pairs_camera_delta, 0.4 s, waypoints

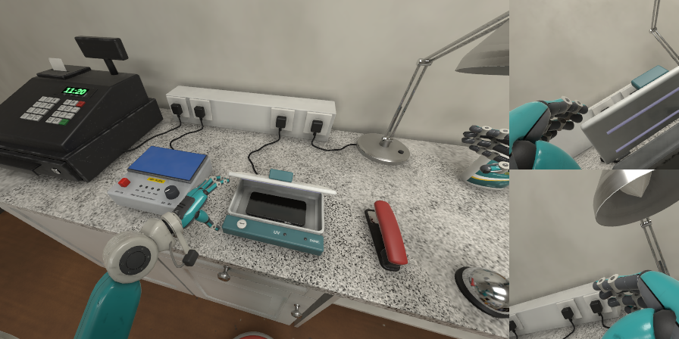R 305 -28 249, -88 -21 42, 43 -72 55, 63, tips 10 -8 81, 14 69 82, 3 70 83, -8 70 80, -19 69 68. L -64 69 370, 63 18 75, -18 98 -8, 63, tips 10 16 77, 14 -78 77, 3 -78 78, -8 -79 76, -18 -76 62. Camera 424, 0 -71 -70

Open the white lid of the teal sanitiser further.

L: position x=+30 y=+4 z=+20 rotation rx=+0.2 ry=-0.2 rz=-0.2 thumb thumb_x=+0 thumb_y=-12 thumb_z=+4 index index_x=+0 index_y=+7 index_z=+3 middle middle_x=+0 middle_y=+6 middle_z=+2 ring ring_x=+0 ring_y=+7 ring_z=+3 little little_x=+0 little_y=+5 little_z=+4
